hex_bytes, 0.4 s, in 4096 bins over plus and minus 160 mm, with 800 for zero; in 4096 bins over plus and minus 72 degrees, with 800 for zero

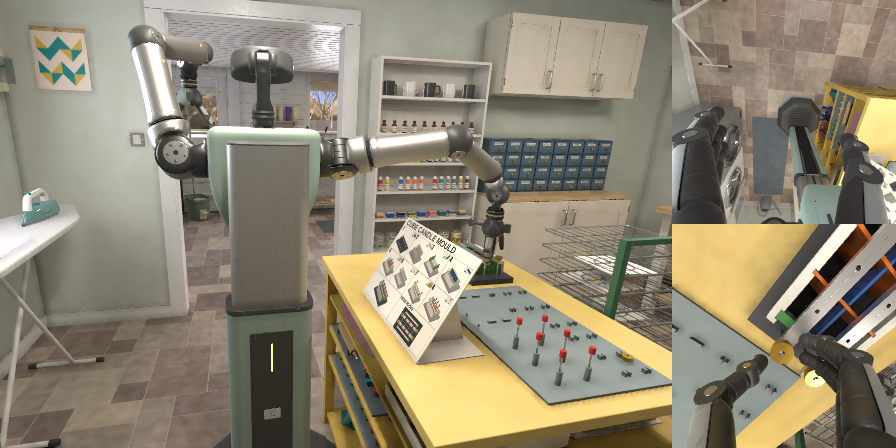R 575 487 1383, 1 100 1, 53 -2 85, 35, tips 0 -28 145, 23 25 147, 0 25 147, -23 102 130. L -542 70 1553, 0 100 0, 97 0 24, 126, tips 0 76 145, 23 -74 147, 0 -74 147, -23 -74 147. Base. Camera 1432, 1 26 96, 100 -3 0

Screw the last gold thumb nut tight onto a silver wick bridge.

80180672C800800800B99800800800800800800800800800800800800800800800800800800000800800800800800800800800800800800800800800800
